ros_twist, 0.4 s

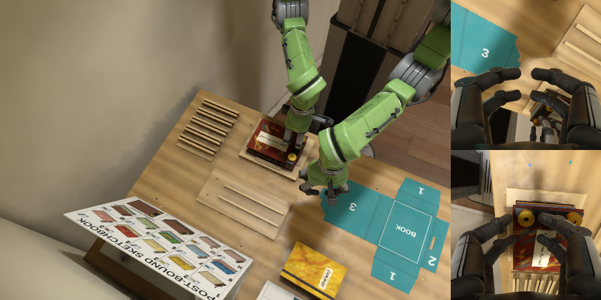R 302 6 72, 0 0 -100, 95 31 0, 36, tips 19 -26 147, 18 26 147, -18 25 146, -18 -25 146. L 416 166 118, 0 0 -100, 61 -79 0, 12, tips 18 14 131, 18 -14 131, -18 -14 131, -18 14 131. Base. Camera 779 252 1014, -28 -36 -89, -66 75 -9

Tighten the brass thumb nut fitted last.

right_twist: {linear: {x: 0.016, y: 0.006, z: 0.000}, angular: {x: 0.00, y: 0.00, z: 1.00}}
right_gripper: {position: 0.035}
right_thumb: {thumb_x: 0.000, thumb_y: 0.000, thumb_z: 0.000}
right_index: {index_x: 0.000, index_y: 0.000, index_z: 0.000}
right_middle: {middle_x: 0.000, middle_y: 0.000, middle_z: 0.000}
right_ring: {ring_x: 0.000, ring_y: 0.000, ring_z: 0.000}
left_twist: {linear: {x: 0.000, y: 0.000, z: 0.000}, angular: {x: 0.00, y: 0.00, z: 0.00}}
left_gripper: {position: 0.012}
left_thumb: {thumb_x: 0.000, thumb_y: 0.000, thumb_z: 0.000}
left_index: {index_x: 0.000, index_y: 0.000, index_z: 0.000}
left_middle: {middle_x: 0.000, middle_y: 0.000, middle_z: 0.000}
left_ring: {ring_x: 0.000, ring_y: 0.000, ring_z: 0.000}
cmd_vel: {linear: {x: 0.000, y: 0.000}, angular: {z: 0.000}}
